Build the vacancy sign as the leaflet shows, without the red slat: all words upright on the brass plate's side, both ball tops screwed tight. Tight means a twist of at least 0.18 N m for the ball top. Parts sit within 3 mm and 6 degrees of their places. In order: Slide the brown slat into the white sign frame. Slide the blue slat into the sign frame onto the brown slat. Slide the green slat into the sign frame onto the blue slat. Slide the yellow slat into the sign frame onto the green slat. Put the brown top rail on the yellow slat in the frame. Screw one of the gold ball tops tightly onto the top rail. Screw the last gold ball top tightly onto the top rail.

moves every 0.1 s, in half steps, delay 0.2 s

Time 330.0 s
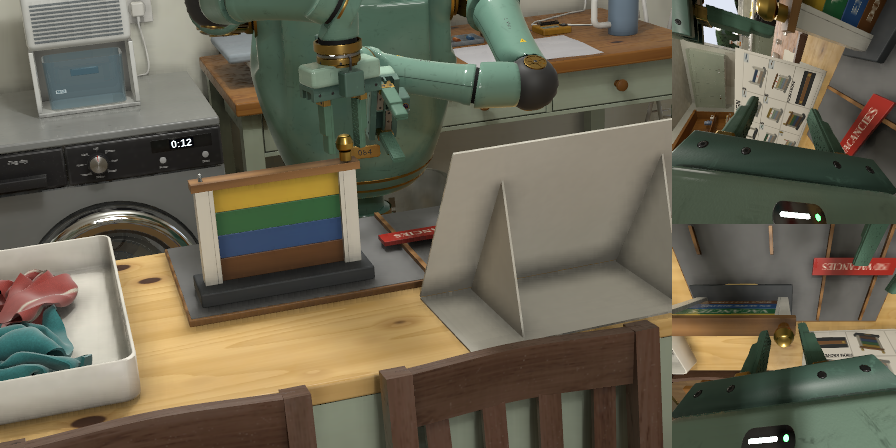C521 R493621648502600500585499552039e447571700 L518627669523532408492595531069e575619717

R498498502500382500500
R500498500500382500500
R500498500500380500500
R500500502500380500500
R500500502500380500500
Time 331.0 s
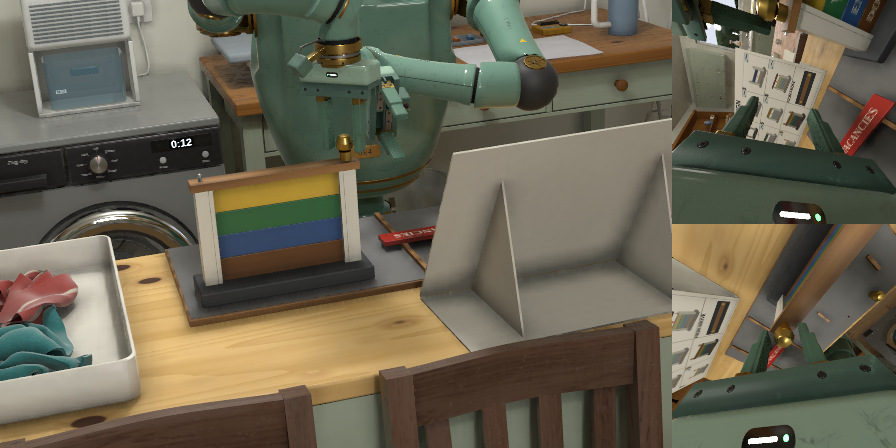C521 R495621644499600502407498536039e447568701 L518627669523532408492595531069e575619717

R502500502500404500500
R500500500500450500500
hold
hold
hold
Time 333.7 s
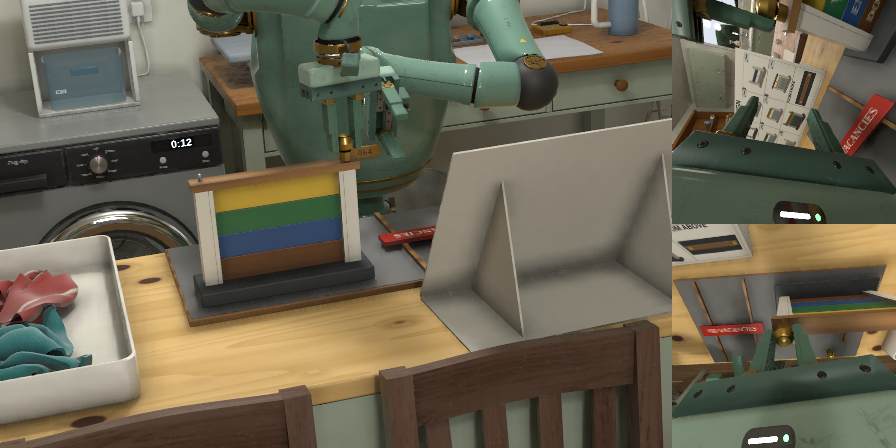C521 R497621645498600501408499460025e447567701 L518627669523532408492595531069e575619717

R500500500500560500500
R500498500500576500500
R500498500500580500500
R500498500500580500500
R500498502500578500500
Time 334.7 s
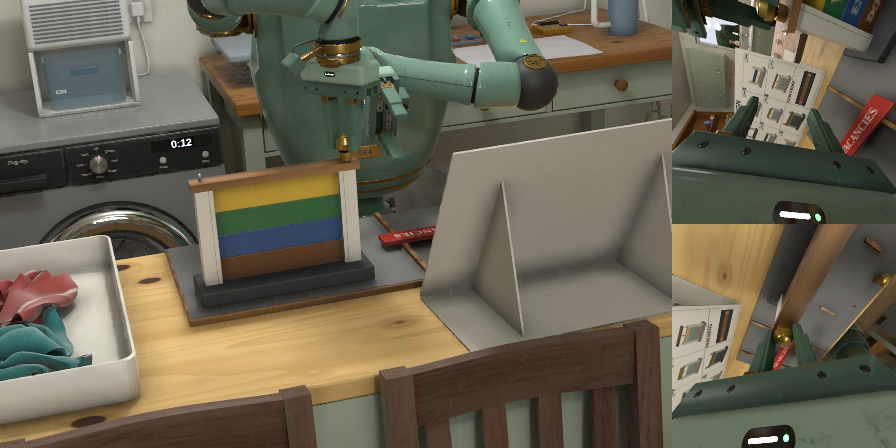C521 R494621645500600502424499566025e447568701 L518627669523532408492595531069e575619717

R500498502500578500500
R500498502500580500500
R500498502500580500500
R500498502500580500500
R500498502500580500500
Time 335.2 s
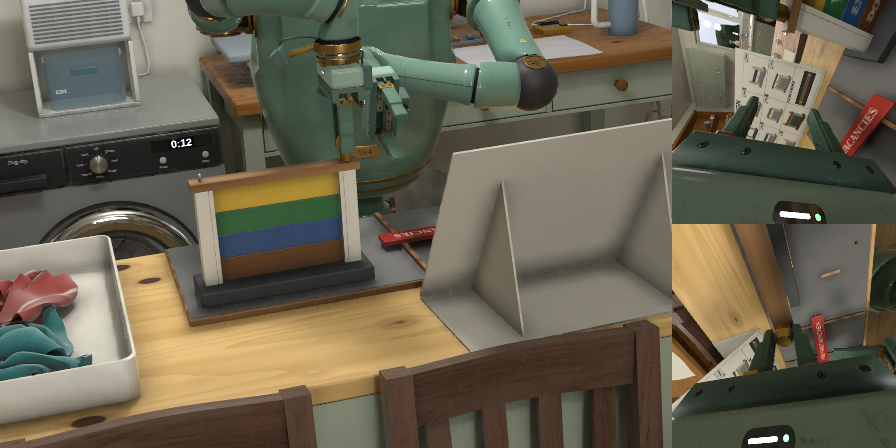C521 R493621646501600501489499599025e447569701 L518627669523532408492595531069e575619717

R500498502500578500500
R500498502500578500500
R500498502500580500500
R500498502500580500500
R500498502500576500500
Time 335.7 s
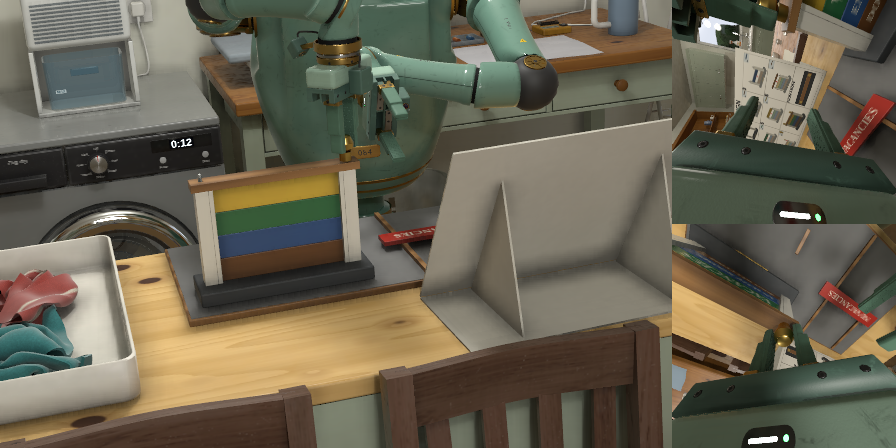C521 R493621648502600500553499585025e446570700 L518627669523532408492595531069e575619717

R500498502500548500500
R500498502500518500500
hold
hold
R500498502500500500514
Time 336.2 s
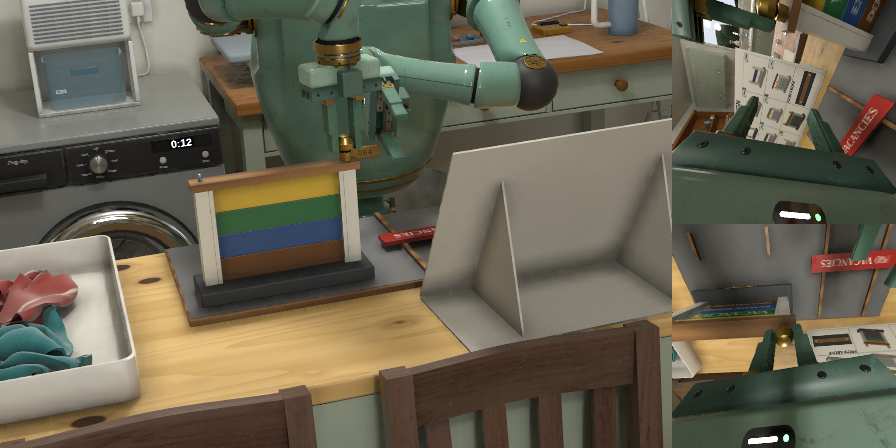C521 R494621649502600499592499540025e446570700 L518627669523532408492595531069e575619717

hold
hold
hold
hold
R500500500500478500500
R500500500500430500500
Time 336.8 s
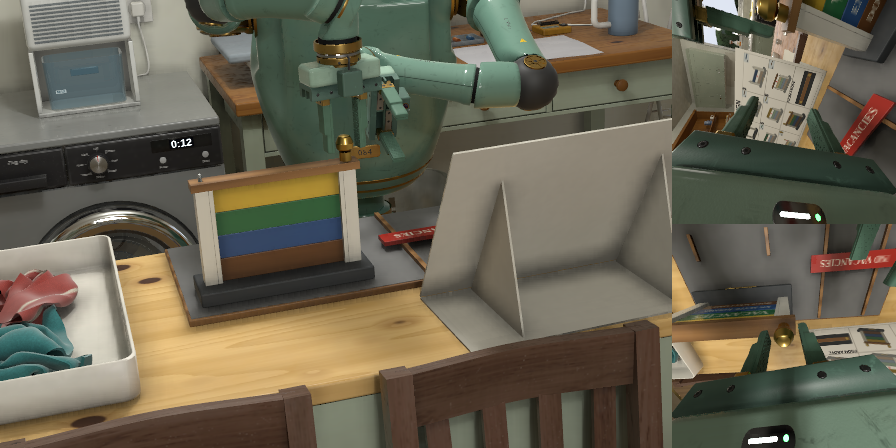C521 R494621649502600499592499540039e446570700 L518627669523532408492595531069e575619717

R500498502500394500500
R498498502500382500500
R498498500500382500500
R500500500500382500500
R500500502500380500500
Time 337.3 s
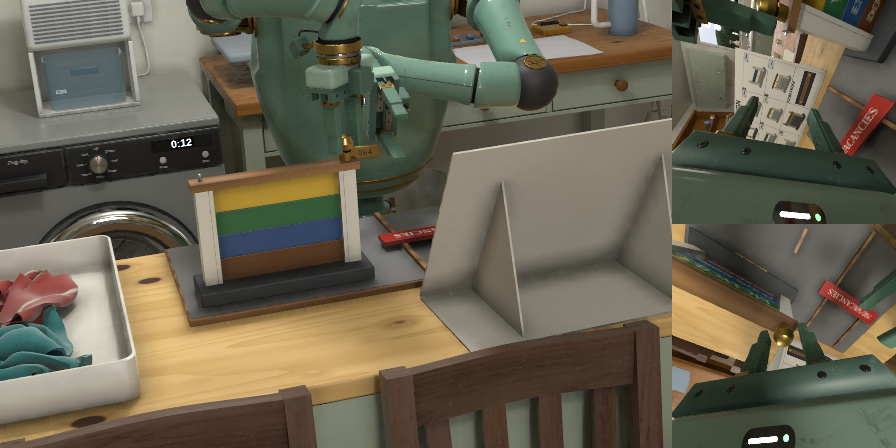C521 R493621647502600500547499588039e447569700 L518627669523532408492595531069e575619717

R500498502500380500500
R500498502500382500500
R502498502500380500500
R500498500500380500500
R500498500500382500500
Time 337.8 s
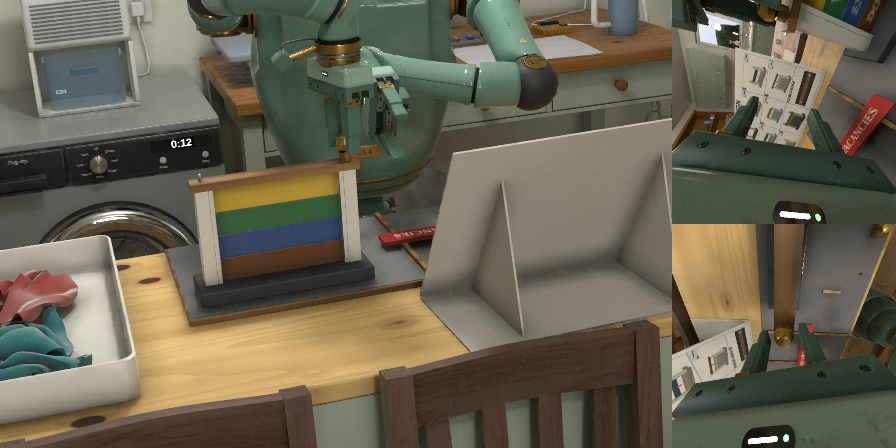C521 R494621645500600502441498581039e447568701 L518627669523532408492595531069e575619717

R500500502500382498500
R500500502500380498500
R500498502500402500500
R500498500498450500500
hold
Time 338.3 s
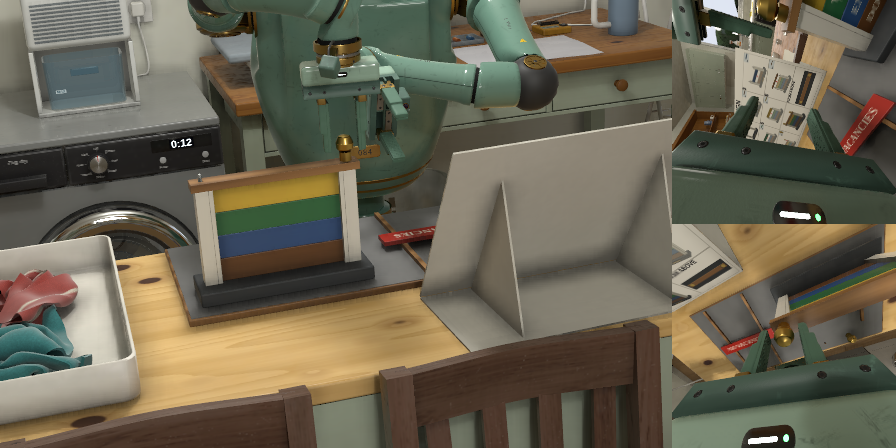C521 R496621645499600502402499481039e447567701 L518627669523532408492595531069e575619717

R498498502500500500500
R500498502
hold
hold
hold
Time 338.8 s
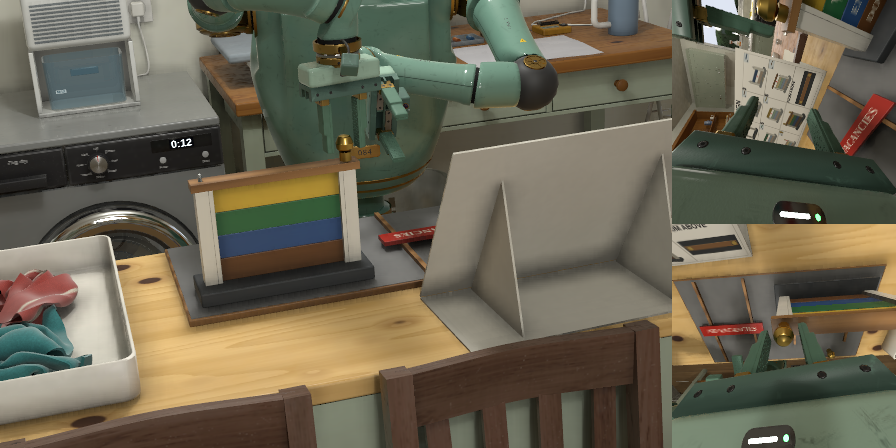C521 R497621645498600501408499460039e447566701 L518627669523532408492595531069e575619717

R498500502500500500496
hold
R500498500500500500496
R500498500500500500496
R500500502500500500496
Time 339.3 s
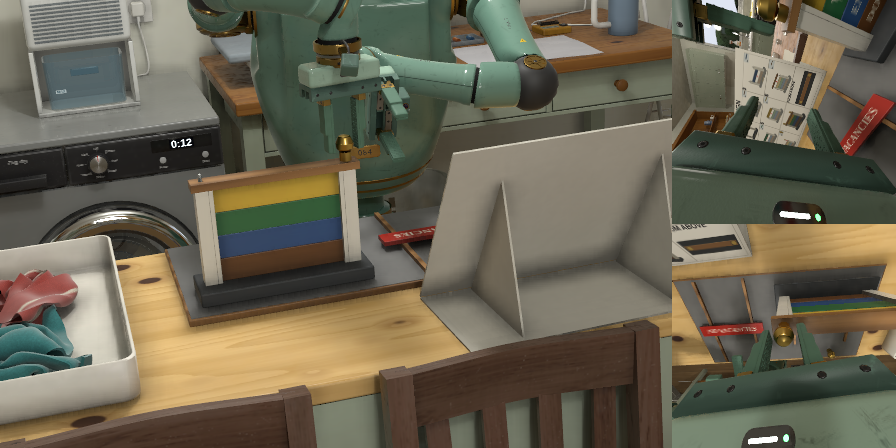C521 R497621645498600501408499460034e447566701 L518627669523532408492595531069e575619717

R500500502500500500496
R500498500500500500496
R500498500500500500496
hold
R500498500500500500496
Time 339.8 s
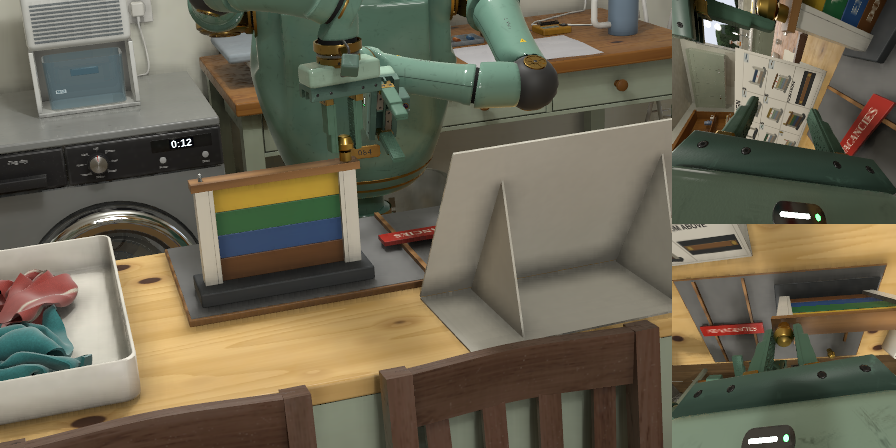C521 R497621645498600501408499460026e447566701 L518627669523532408492595531069e575619717

hold
hold
R500498502
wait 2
R500498502500504500500
R500498502500530500500
R500498502500560500500
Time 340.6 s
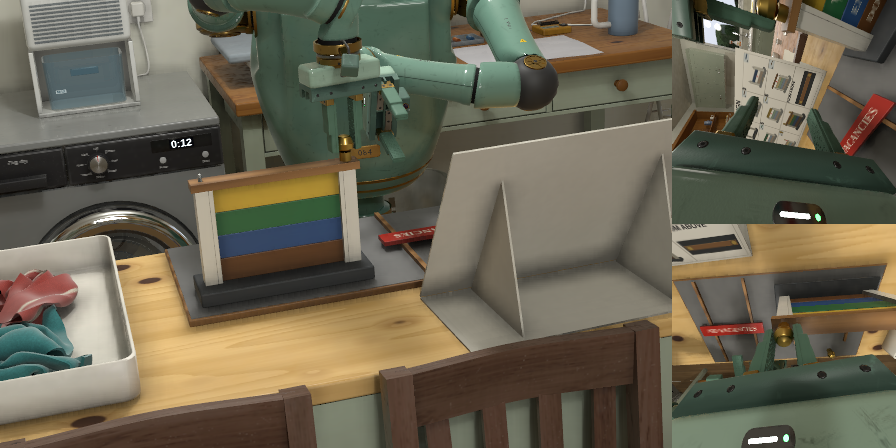C521 R497621645498600501408499461025e447566701 L518627669523532408492595531069e575619717

R500498502500576500500
R500498502500580500500
R500498502500580500500
R500498502500578500500
R500498502500578500500
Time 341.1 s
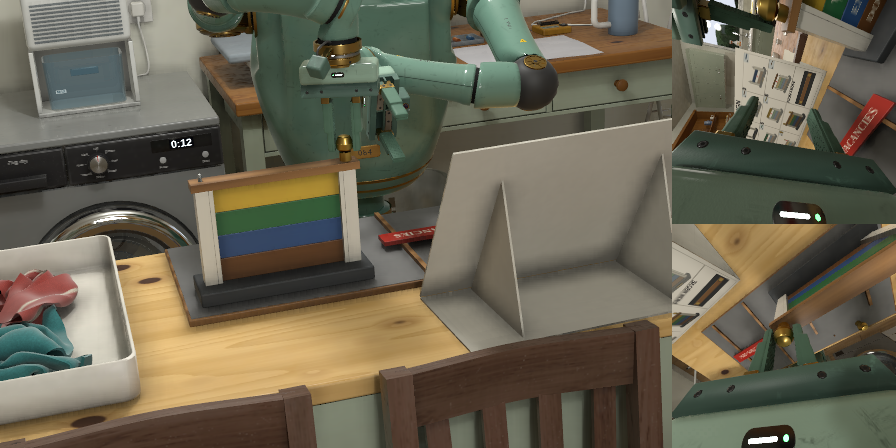C521 R495621644499600502402499520025e447567701 L518627669523532408492595531069e575619717

R500498502500580500500
R500498502500580500500
R500498502500578500500
R500498502500578500500
R500498502500580500500
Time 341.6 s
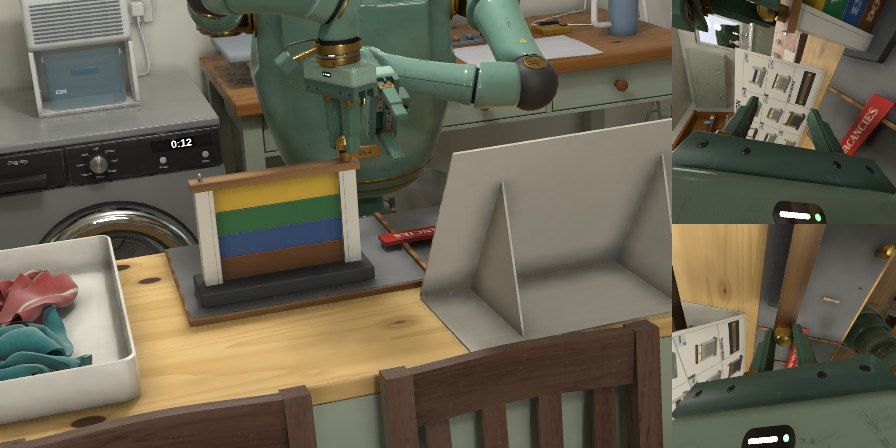C521 R494621645501600502441499581025e447567701 L518627669523532408492595531069e575619717

R500498502500580500500
R500498502500580500500
R500498502500578500500
R500498502500578500500
R500498502500580500500
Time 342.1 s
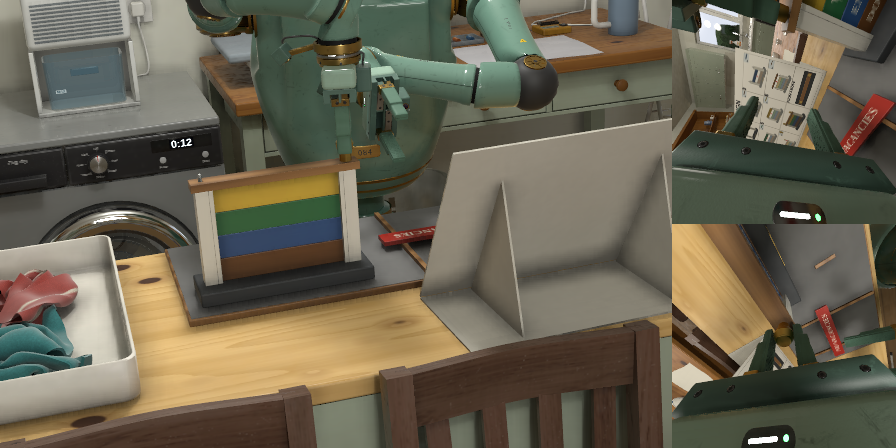C521 R493621646502600501512499599025e447568701 L518627669523532408492595531069e575619717

R500498502500580500500
R500498502500578500500
R500498502500580500500
R500498502500576500500
R500498502500550500500
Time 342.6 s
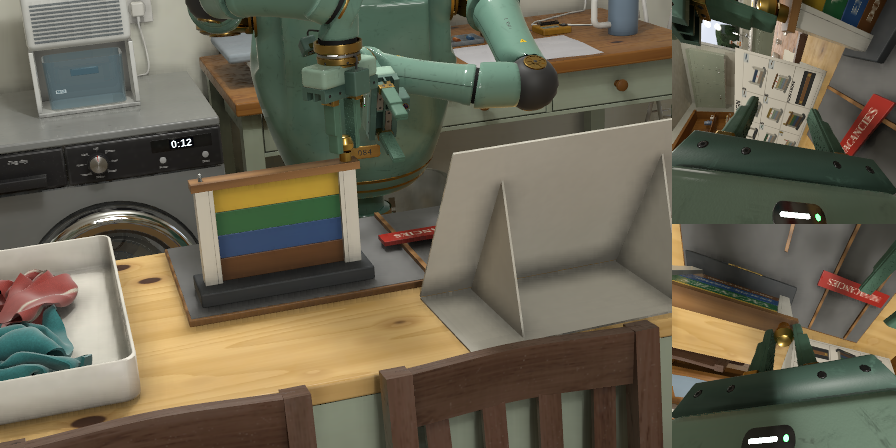C521 R493621648502600499576499565025e446569700 L518627669523532408492595531069e575619717

hold
R500498502500504500500
hold
R500498502500500500515
hold
hold
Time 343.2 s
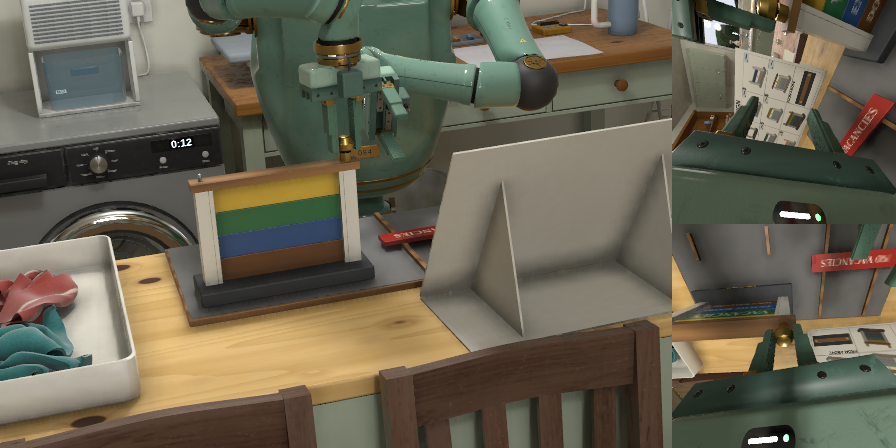C521 R494621649501600499592499540025e446570700 L518627669523532408492595531069e575619717

hold
hold
R500500500500478500500
R500500500500430500500
R500498502500394500500
R500498502500382500500
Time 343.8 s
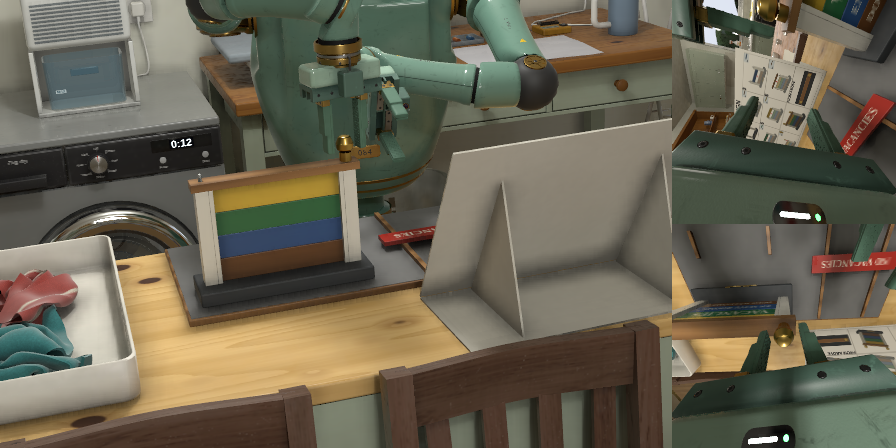C521 R494621649501600499589499546040e447569700 L518627669523532408492595531069e575619717

R498498502500382500500
R498498500500382500500
R500500500500380500500
R502500502500380500500
R500498502500380500500
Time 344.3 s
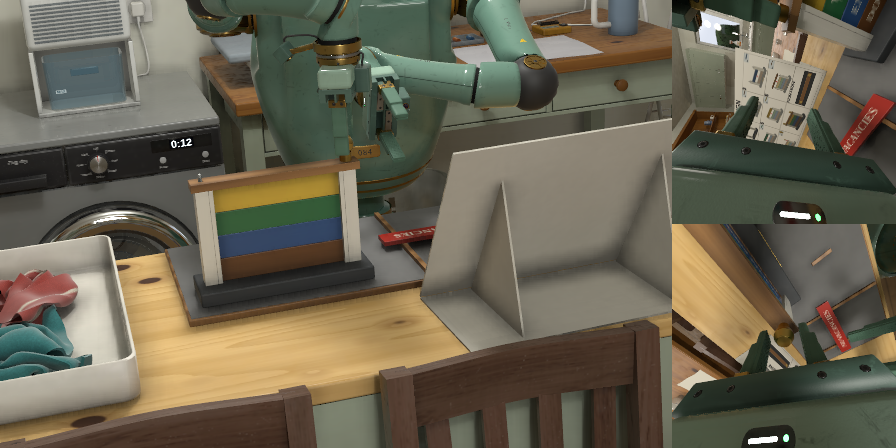C521 R493621646502600501504499600041e447568701 L518627669523532408492595531069e575619717

R500498502500382500500
R500498500500382500500
R500498500500380500500
R500500502500380498500
R500500502500382498500
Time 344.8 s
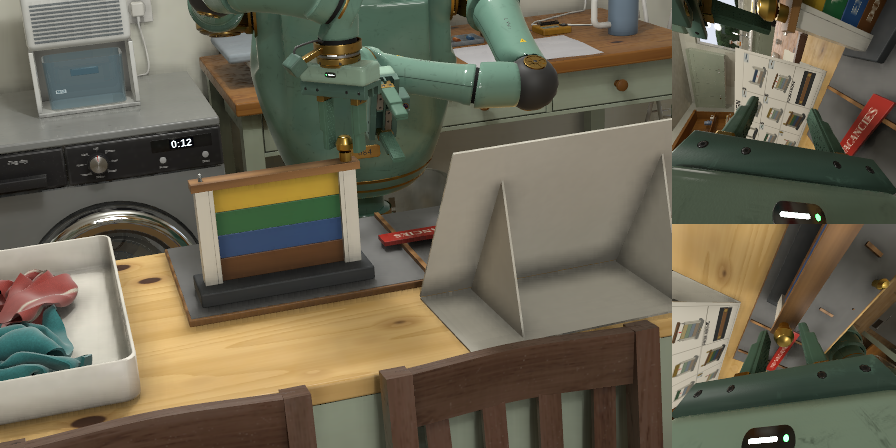C521 R495621644500600502411499546041e447567701 L518627669523532408492595531069e575619717

R500498502500404500500
R500498502500450500500
R500498500
hold
hold
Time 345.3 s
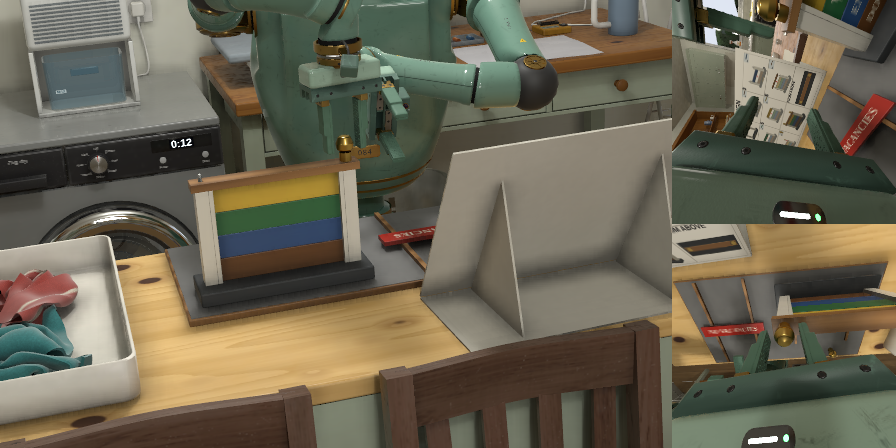C521 R497621645498600502408499460040e447566701 L518627669523532408492595531069e575619717

hold
R500498502498500500496
hold
R500498502500500500496
R500500500500500500496
R500500500500500500496
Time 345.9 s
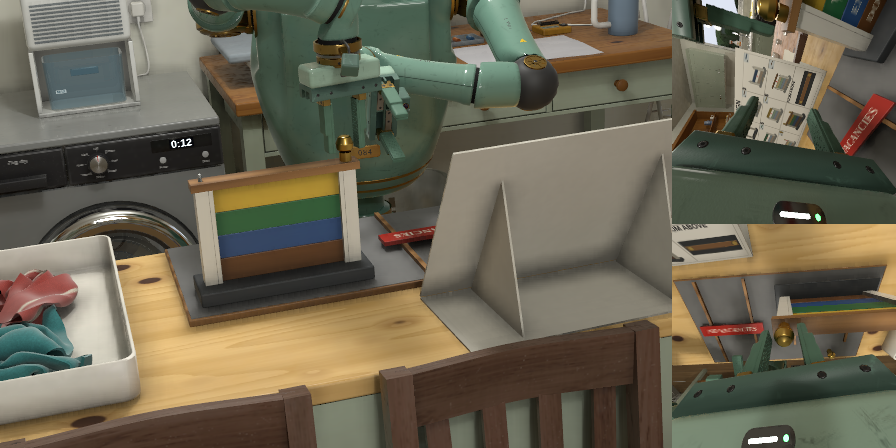C521 R497621645499600501408499460036e447566701 L518627669523532408492595531069e575619717

R500500502500500500496
R500498502500500500496
R500498502500500500496
R500498502500500500496
hold
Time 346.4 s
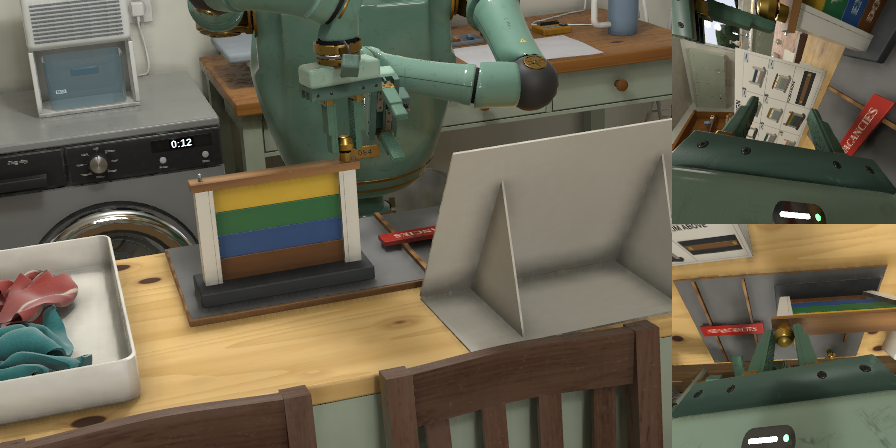C521 R497621645499600501408499460027e447566701 L518627669523532408492595531069e575619717

R500498502500500500496
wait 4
R500498502500514500500
R500498502500546500500
R500498502500572500500
R500500502500570500500
R500500502500550500500
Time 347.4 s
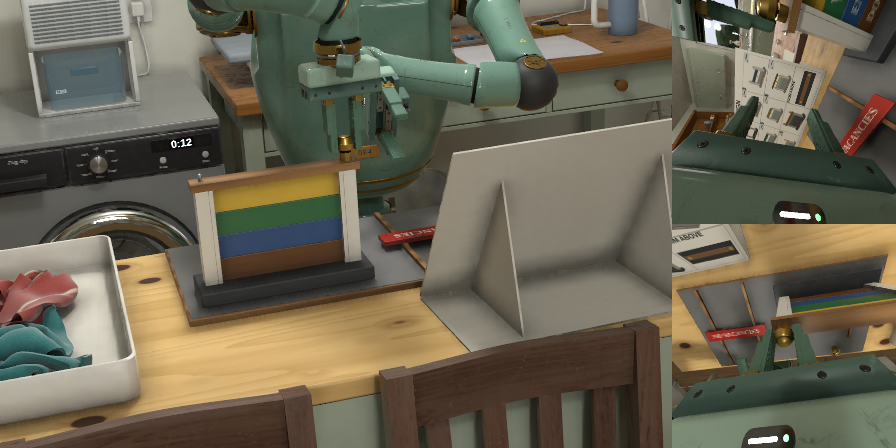C521 R496621645499600501403499474026e447566701 L518627669523532408492595531069e575619717

R500500500500534500500
R500500500500528500500
R500498502500496500500
hold
hold
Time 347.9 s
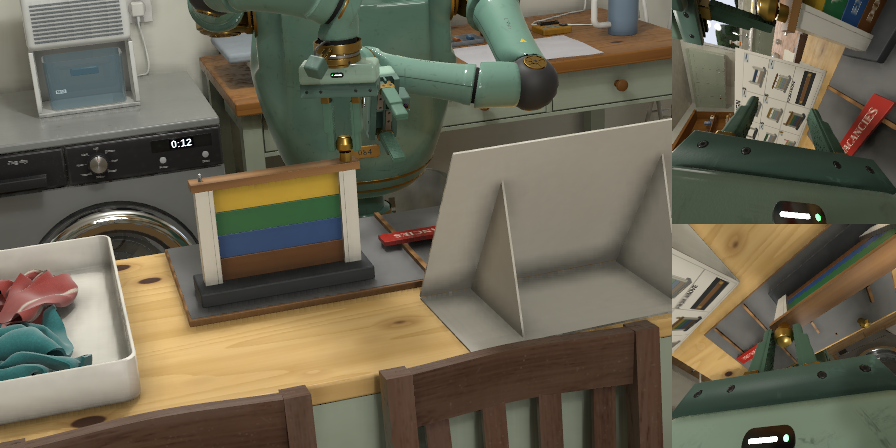C521 R495621644499600502402499519026e447567701 L518627669523532408492595531069e575619717

hold
hold
R500498502500500500515
hold
hold
hold
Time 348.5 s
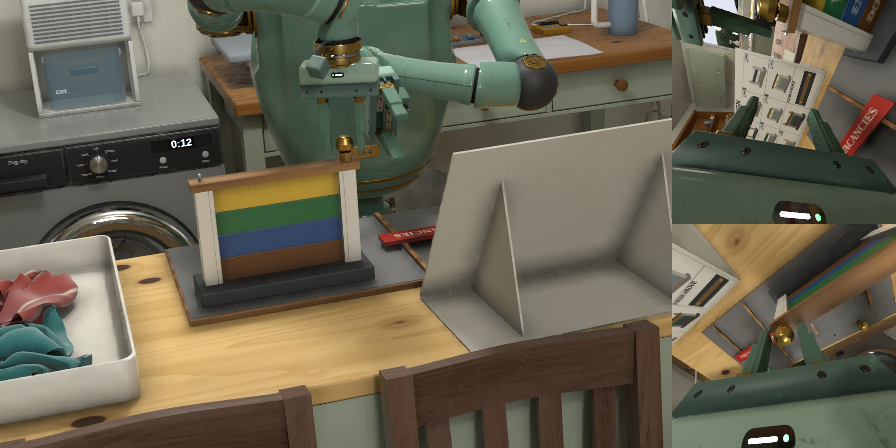C521 R496621645499600502401499513040e447566701 L518627669523532408492595531069e575619717

hold
R500500500500482500500
R500500500500442500500
R500500500500412500500
R500498502500422500500
R500498502500460500500
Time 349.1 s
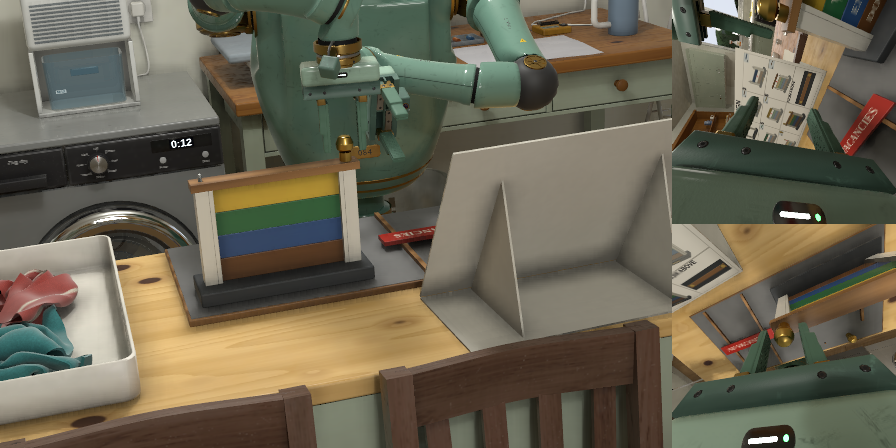C521 R496621645499600502400499493040e447566701 L518627669523532408492595531069e575619717

R498498500500488500500
hold
hold
hold
R500500502500500500460
hold
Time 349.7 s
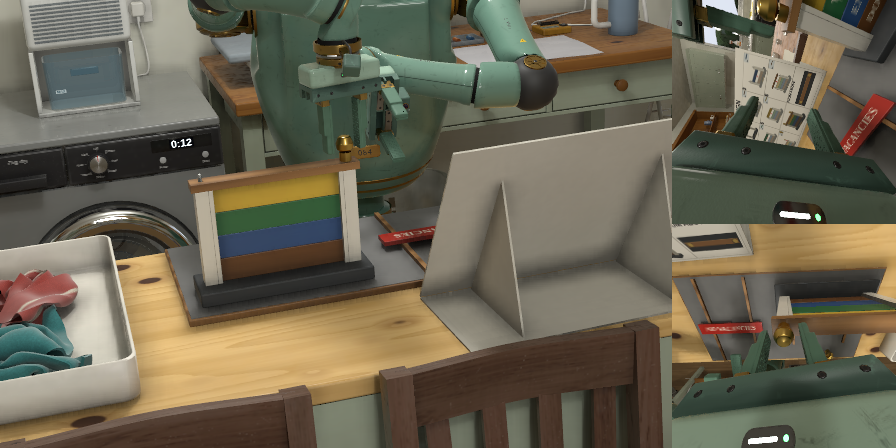C521 R497621645498600501409499458040e448566701 L518627669523532408492595531069e575619717

hold
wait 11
R500498502500504500500
R500498502500514500500
R500498502500522500500
R500498502500520500500
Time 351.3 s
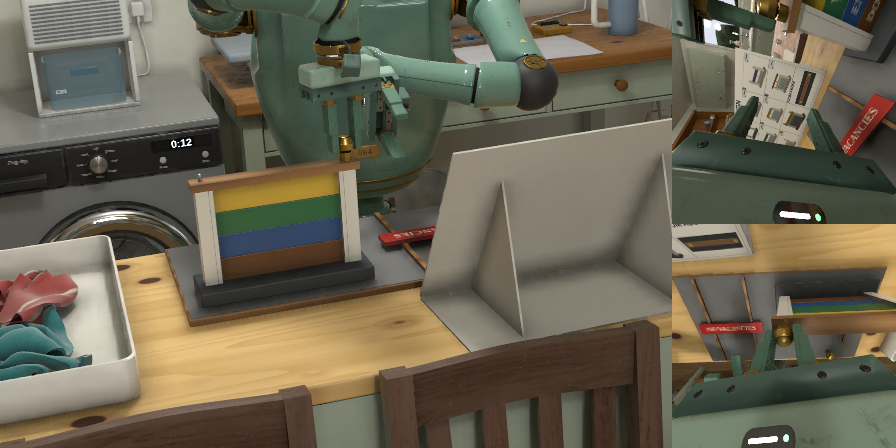C521 R497621645498600501409499458025e447566701 L518627669523532408492595531069e575619717

R500498502500496500500
hold
hold
hold
hold
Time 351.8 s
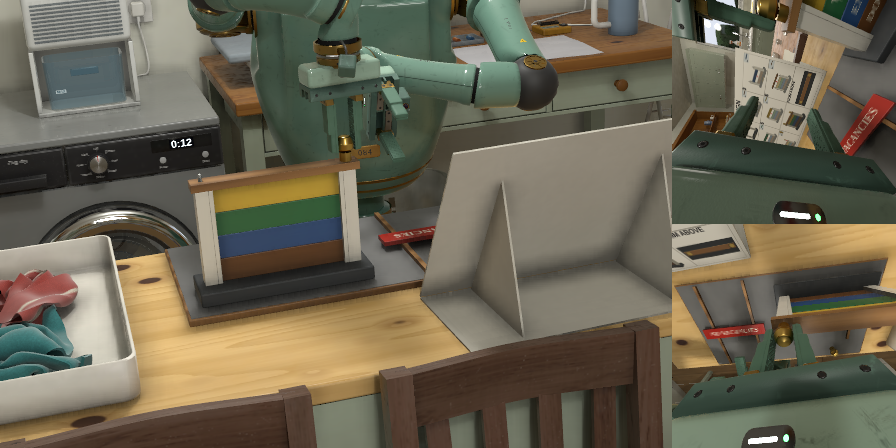C521 R497621645498600502407499465025e447566701 L518627669523532408492595531069e575619717

R500498502500498500515
hold
hold
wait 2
R500484500
R498468502
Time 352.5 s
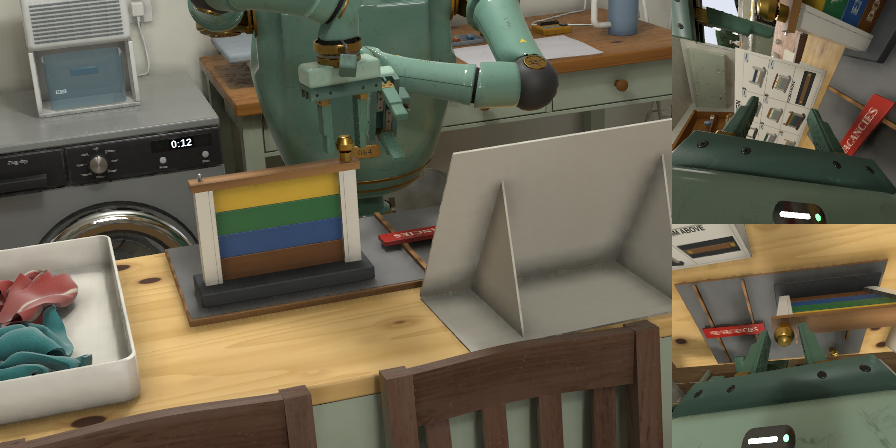C521 R497621645498600502407499464040e448566701 L518627669523532408492595531069e575619717

R494460504500496500500
R488460507500490500500
R477474514500482500500
R467494521500472500500
R462504521500466500500
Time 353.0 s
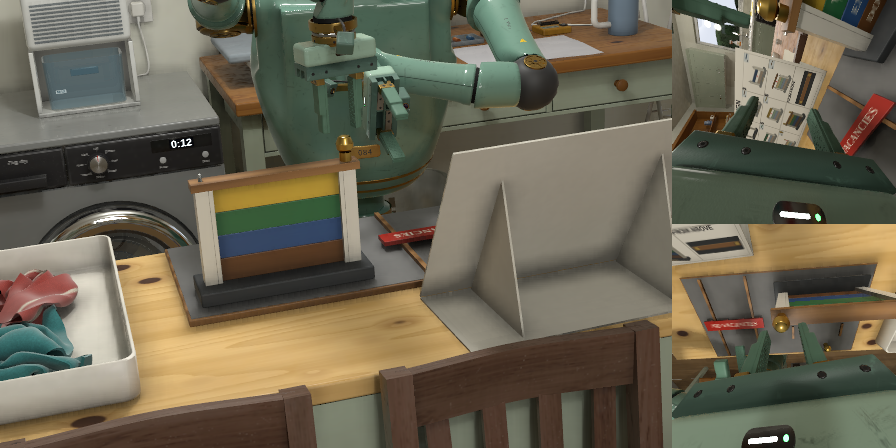C521 R495613646498600501409499459040e447562703 L518627669523532408492595531069e575619717

R460506521500466500500
R460506523500466500500
R460506523502466500500
R460508523502466500500
R460510521500466500500
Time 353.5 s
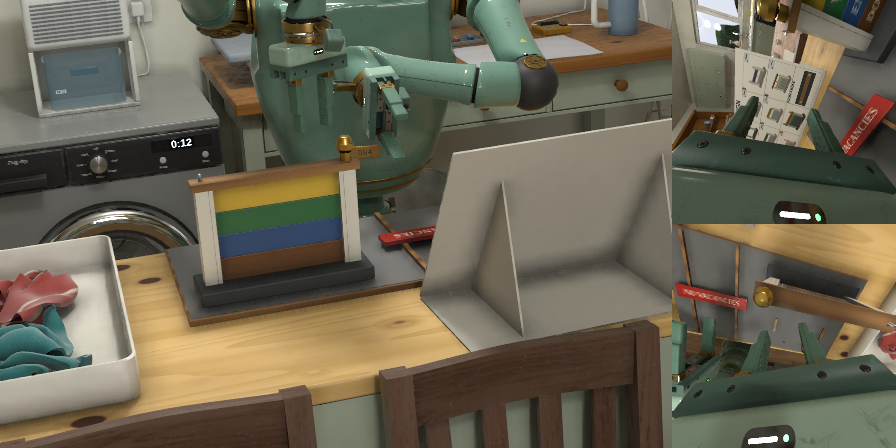C521 R485614652498600500426499433040e432559704 L518627669523532408492595531069e575618717

R460510521500466500500
R460508523502466500500
R460508523502466500500
R460508525500464500500
R460510525500464502500
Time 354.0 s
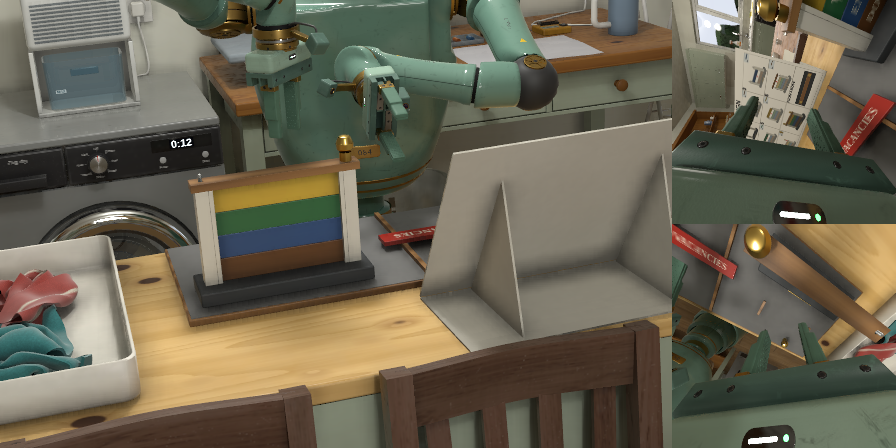C521 R474617659498600500452499412040e419559707 L518627669523532408492595531069e575618717

R460514527500466502500
R460528531502468500500
R459546537502468500500
R457558543500468500500
R458564549500468500500
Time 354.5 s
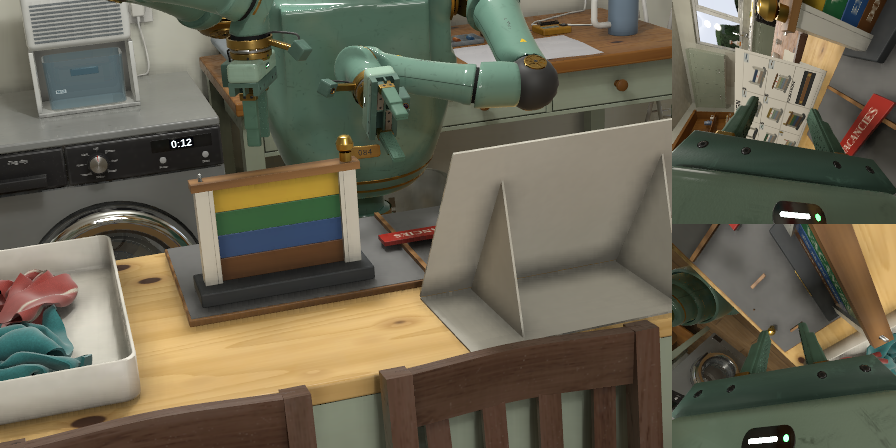C521 R463622667498600499482499402040e407560712 L518627669523532408492595531069e575618717

R458568549500468500500
R458568547500468500500
R459570545502470500500
R463570541502474500500
R476570528500482502500
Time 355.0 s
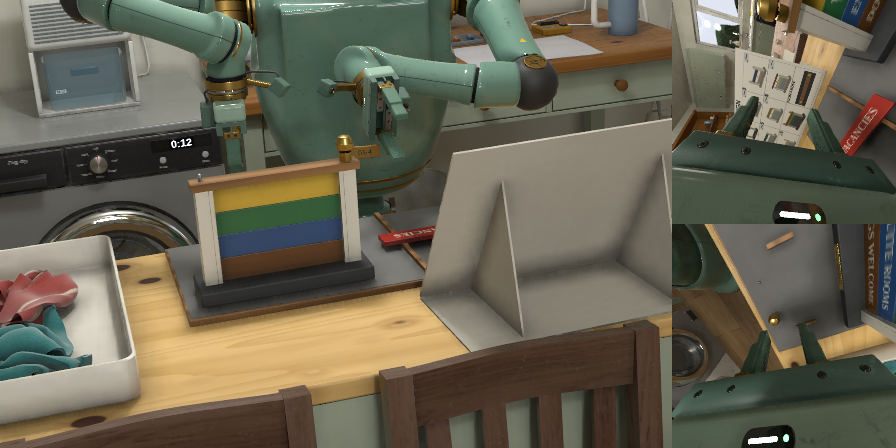C521 R452641680498600498513498401040e392568718 L518627669523532408492595531069e575618717

R491564513500492500500
R498552504500498500500
R498538502
R498520500
R500506500500500500500
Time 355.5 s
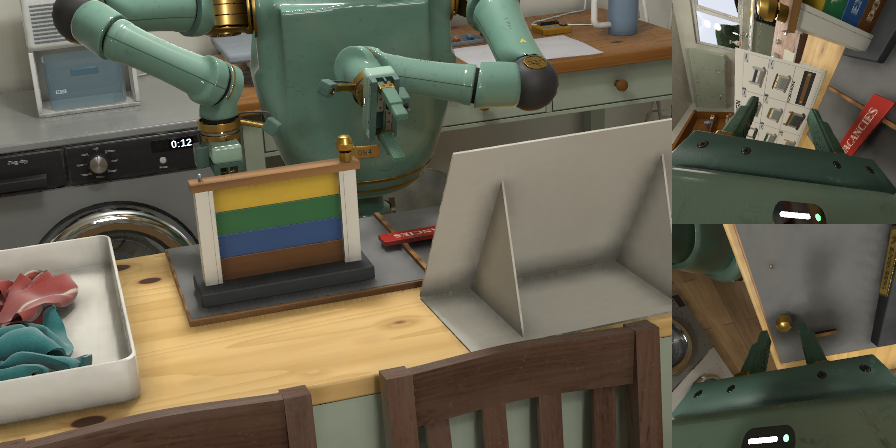C521 R447658685498600499524499403040e388577720 L518627669523532408492595531069e575619717

hold
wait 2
R500506502
R502514502
R504524502
R504528502
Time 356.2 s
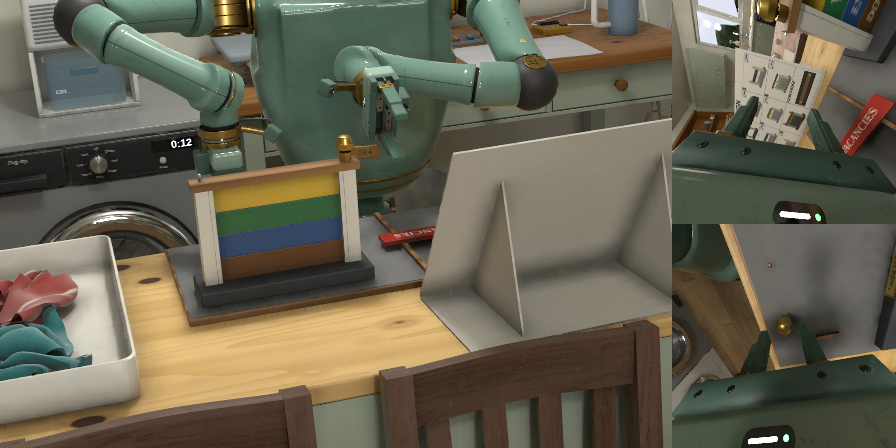C521 R447660685498600499524499403040e388578720 L518627669523532408492595531069e575619717

R502524502
R500518502500500498500
hold
R500502500
hold
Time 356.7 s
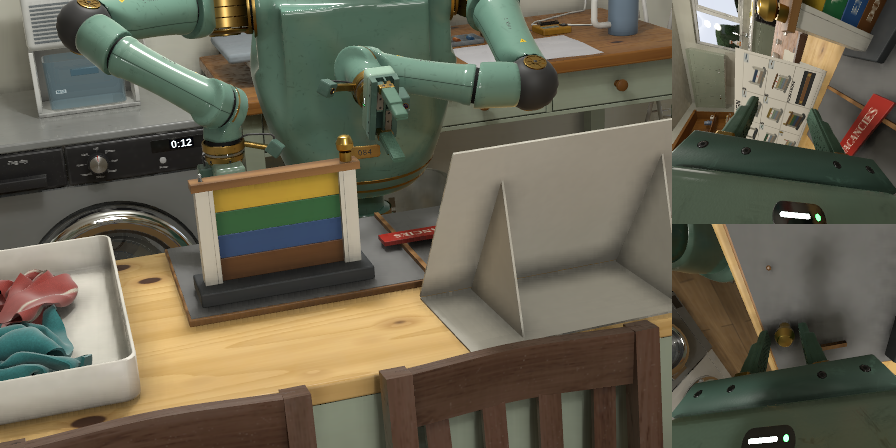C521 R448666686499600499524499403040e389582718 L518627669523532408492595531069e575619717

hold
R500498502500500500460
hold
hold
hold
hold
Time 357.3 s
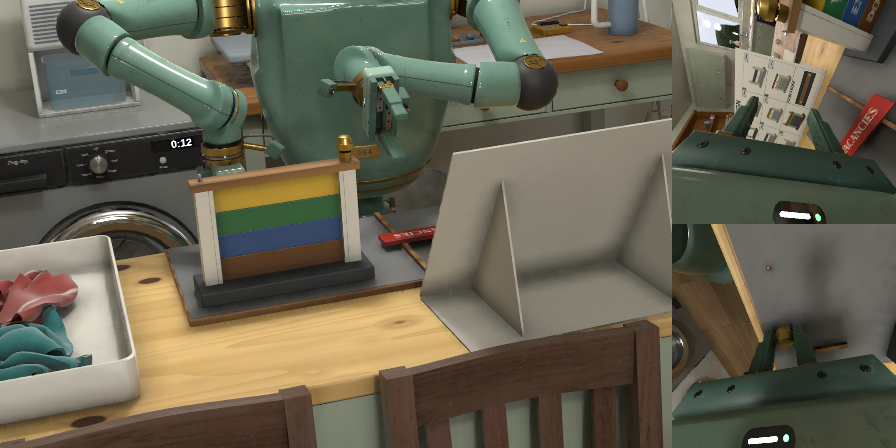C521 R448667686499600499525499403025e389582718 L518627669523532408492595531069e575619717

hold
R500488498
R502474494
R501460492
R503448490
R503436490e502464504
R503430488
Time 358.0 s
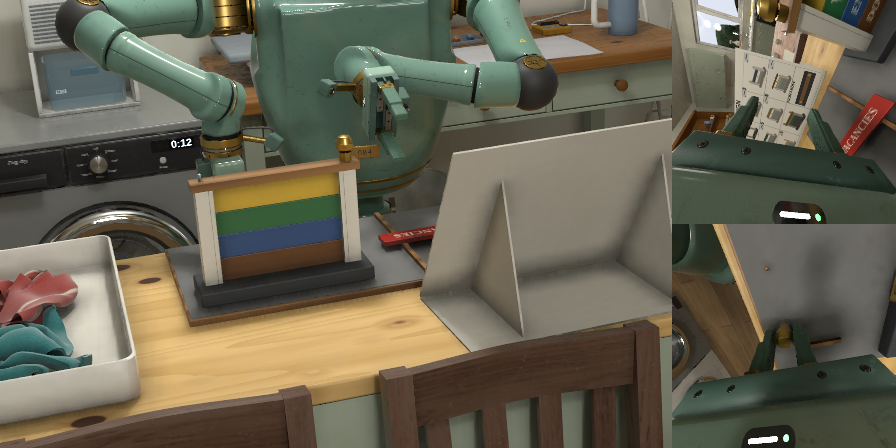C521 R448662685499600499524499403025e389580719 L518627669523532408492595531069e575619717

R505428488
R505428486
R502430480
R500434474
R499440464
